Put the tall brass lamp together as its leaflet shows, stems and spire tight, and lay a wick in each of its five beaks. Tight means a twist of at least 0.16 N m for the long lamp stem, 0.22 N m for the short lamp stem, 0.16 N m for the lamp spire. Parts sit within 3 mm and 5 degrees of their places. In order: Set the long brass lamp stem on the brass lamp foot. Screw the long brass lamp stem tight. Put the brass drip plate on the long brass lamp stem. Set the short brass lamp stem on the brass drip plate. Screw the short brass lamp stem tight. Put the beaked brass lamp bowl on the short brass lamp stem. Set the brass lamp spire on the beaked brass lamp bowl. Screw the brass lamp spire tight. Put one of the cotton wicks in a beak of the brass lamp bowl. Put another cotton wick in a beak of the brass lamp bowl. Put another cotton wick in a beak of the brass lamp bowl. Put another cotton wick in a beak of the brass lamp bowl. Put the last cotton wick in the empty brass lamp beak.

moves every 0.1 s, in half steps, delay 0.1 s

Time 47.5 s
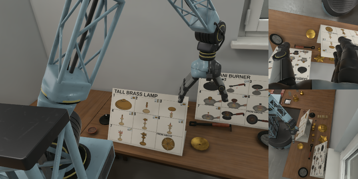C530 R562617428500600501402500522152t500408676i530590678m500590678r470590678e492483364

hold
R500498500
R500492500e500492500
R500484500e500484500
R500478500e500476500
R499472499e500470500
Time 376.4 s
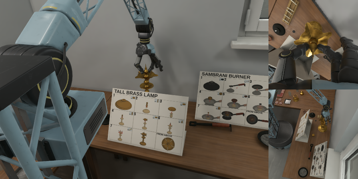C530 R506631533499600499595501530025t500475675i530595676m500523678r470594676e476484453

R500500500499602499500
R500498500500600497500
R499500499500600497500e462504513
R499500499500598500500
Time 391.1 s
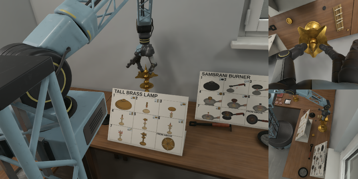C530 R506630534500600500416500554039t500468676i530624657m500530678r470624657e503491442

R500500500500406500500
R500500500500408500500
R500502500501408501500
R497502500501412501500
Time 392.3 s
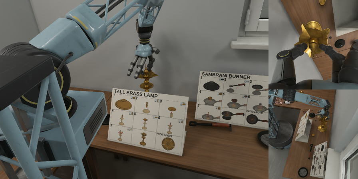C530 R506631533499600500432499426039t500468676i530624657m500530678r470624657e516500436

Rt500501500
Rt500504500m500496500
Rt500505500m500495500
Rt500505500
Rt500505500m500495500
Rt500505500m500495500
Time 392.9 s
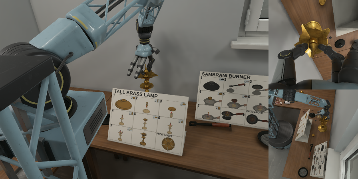C530 R506631533499600500432499426031t500472676i530624657m500526678r470624657e516501436

Rt500500501
Rt500502499m500497499
Rt500505498i500498502m500493497r500496504
Rt500508497i500493506m500489496r500493506
Ri500492507r500493506
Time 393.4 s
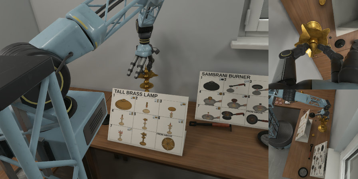C530 R506631533499600500432499426026t500474676i530624658m500524678r470624658e516500436

Rt500508498i500492507m500489497r500492506
Ri500492506r500492506
Ri500492505r500492506
Ri500493505r500492505
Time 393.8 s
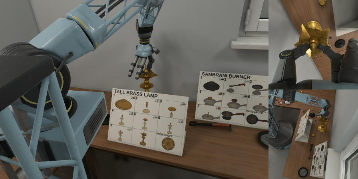C530 R506631534499600500432499426025t500475676i530614666m500523678r470614666e516501436

Ri500493504r500492505
R500500500500508500500i500494504r500493504e504502499
R500500500500522500500r500493504
R500500500500540500500i500497502
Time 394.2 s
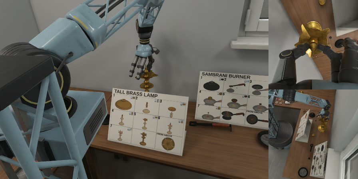C530 R506631534499600500431499428025t500475676i530605672m500523678r470604672e516501436

R499498499500558500500i500499500r500496502
R499498499500574500500
R501498499500586500500i500499500r500497501
R500498500499590499500i500496502e472480511
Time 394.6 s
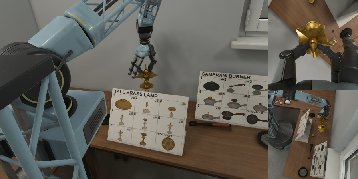C530 R506631534499600500408499461025t500475676i530602673m500523678r470599675e513498437

R499498499499592499500r500497501
R500500500499592499500
R500498500500594500500i500497501r500498501
R499498499500596500500
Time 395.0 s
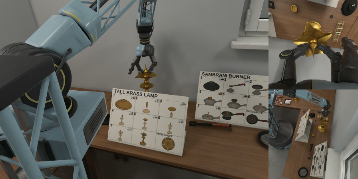C530 R506631534500600500404500527025t500475676i530599675m500523678r470596676e506493440

R500498500500596500500
R499498499499596499500i500498501
R497498500499596499500e465486516
R499498501499596499500
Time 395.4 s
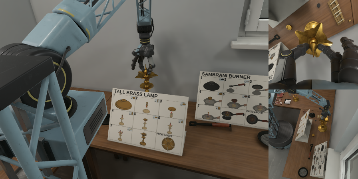C530 R506631534500600500445500584025t500475676i530596676m500523678r470594677e498489444

R500498500500598500500
R499498499500600500500
R499498499499600499500
R499500499499600499500
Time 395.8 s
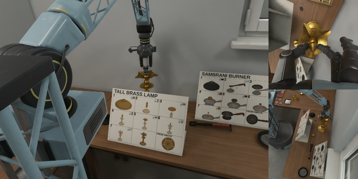C530 R506631533500600500515500599025t500475676i530595676m500523678r470594677e490486447

R499500501499600499500
R499498501499600499500
R499500501500600500500
R499500501500600500500
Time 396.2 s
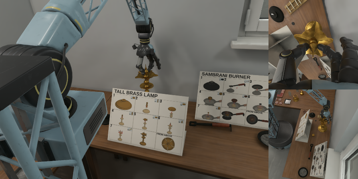C530 R506631533500600499578501563025t500475676i530595676m500523678r470594677e481485451

R500498500499600499500e459500516
R500500500499602499500
R500498500500602497500
R499498501499600499500
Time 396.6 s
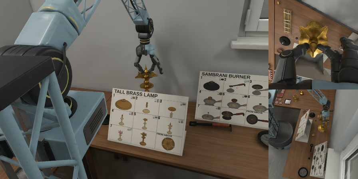C530 R506631533499600499600501493025t500475676i530595676m500523678r470594677e472485455

R499500501499600499500
R500498500499598499500
R500498500499588499500
R500498500500574500500
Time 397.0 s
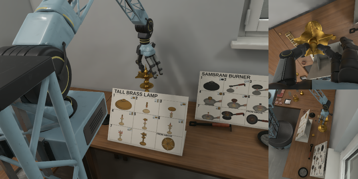C530 R506631533499600499569500427025t500475676i530595676m500523678r470594677e462486458

R500498500501554499500
R500498500500536497500
R500498500499518499500
hold
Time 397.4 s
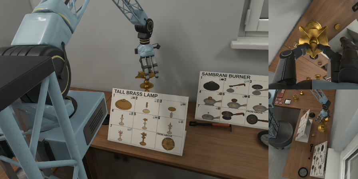C530 R506631533499600499532500405025t500475676i530595676m500523678r470594677e456487460

hold
hold
Rt500505498m500491497
Rt500502499m500497499
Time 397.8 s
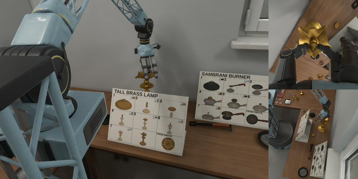C530 R506631533499600499530499405025t500475676i530595676m500523678r470594677e456487461

Rt500499500m500501500
hold
Rt500499500m500501500
Rt500499500
Rt500497500m500503500
Rt500494500i500510495m500505500r500510495
Ri500517491r500517491
Ri500517490r500517490
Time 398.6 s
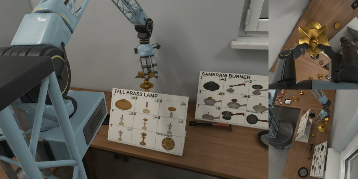C530 R506631533499600499530499405033t500471676i530597675m500528678r470597676e456487460

Ri500515490r500516489
Ri500512491r500514489
Ri500510492r500511492
R500500500500492500500e513496496
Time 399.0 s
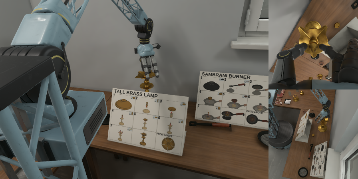C530 R506631533499600499530499405039t500468676i530618663m500530679r470618662e456487460

R500500500500484500500i500503497
R500500500501476501500i500502498r500501499
R500502500501468501500r500501499
R500500500500452500500i500504497
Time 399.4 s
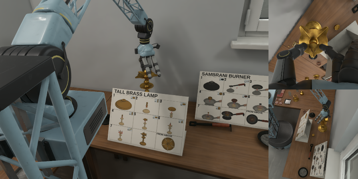C530 R506631533499600499540499408039t500468676i530622659m500530679r470624658e458487460

R500500500500432500500
R500500500501414501500i500502498
R501500499501404501500
R501500499501400501500
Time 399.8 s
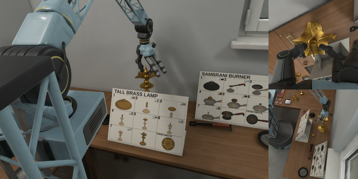C530 R506631534499600499578500437039t500468676i530625657m500530679r470624657e464485458

R500500500500398500500
R500500500500398500500
R500500500501400501500
R500500500500400503500
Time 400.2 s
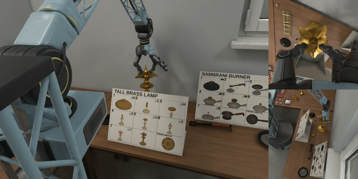C530 R506631534500600499600500507039t500468676i530625656m500530679r470624657e473485454

R500498500500398503500
R500500500500398500500
R499500499501398501500e549506479
R499500499501400501500
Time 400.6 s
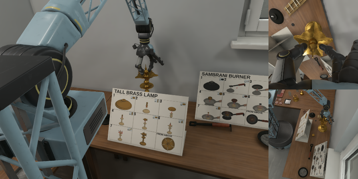C530 R506631534500600499568501574039t500468676i530625656m500530679r470624657e482485451

R501500499501400501500
R500500500500400500500
R499500499499400501500
R501500499499402501500
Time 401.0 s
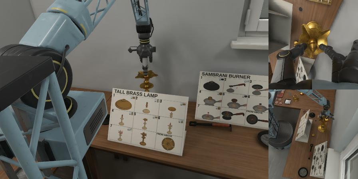C530 R506631534500600500499500600039t500468676i530625656m500530679r470624657e491487447

R503500500501404501500e545516480
R500500500501404501500
R500500500501404501500
R500500500500404500500
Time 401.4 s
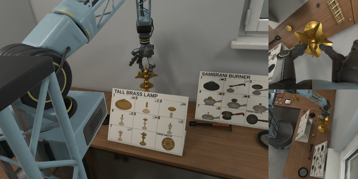C530 R506631534500600500433500574039t500468676i530625656m500530679r470624657e500490443

R501500499500404500500
R500500500501406501500
R500500500501408501500e540526483
R500500500500408500500
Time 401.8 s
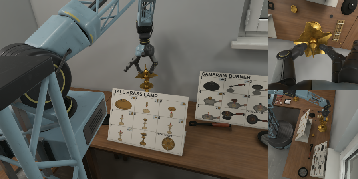C530 R506631534499600500401500512039t500468676i530625656m500530679r470624657e508494440

R500502500500410500500
R500500500500416500500
R499502499501428501500
R500500500501446501500
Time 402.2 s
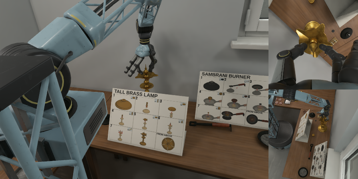C530 R506631533500600500414499448039t500468676i530625656m500530679r470624657e514499437

R501500501500466500500
R499500501500484500500
hold
hold
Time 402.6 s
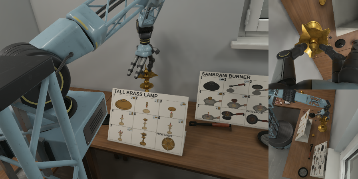C530 R506631534499600500433499426039t500468676i530625656m500530679r470624657e516501436

hold
hold
Rt500503500m500497500
Rt500506500m500494500
hold
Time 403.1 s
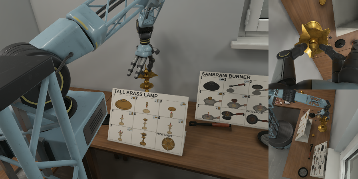C530 R506631534499600500432499426039t500468676i530625656m500530678r470624657e516501436

Rt500506500m500494500
Rt500506500m500494500
Rt500506500m500499500
Rt500502499i500499501m500495498
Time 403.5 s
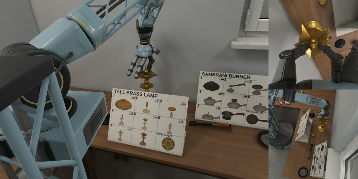C530 R506631533499600500432499426026t500475676i530625656m500524679r470624657e516501436

Rt500504498i500495504m500490497r500496504
Rt500507497i500493506m500486495r500493506
Ri500493506m500486495r500493506
Rt500508497i500492506r500492506
R500500500500504500500i500492506r500492506
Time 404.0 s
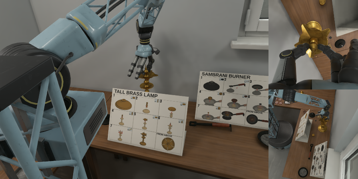C530 R506631533499600500432499426025t500475676i530619662m500523678r470619662e516501436

R500500500500516500500i500492506r500492506
R500498500500530500500i500492505r500492505e496496501
R500498500500550500500i500492505r500492505
R500498500500566500500i500493504r500493504
